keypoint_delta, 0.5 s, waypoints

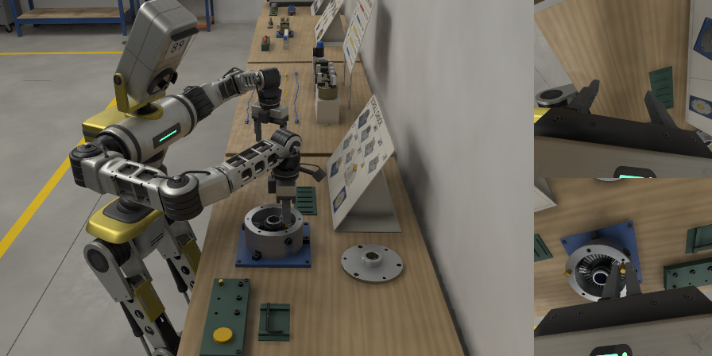R 32 777 1195, 0 100 0, -4 0 -100, 10. L -6 758 1618, 0 100 0, 85 0 -53, 80. Base. Camera 912, -1 48 87, 100 2 0

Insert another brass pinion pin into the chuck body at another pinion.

R500515499500500490500500510 L500500500 B500500500
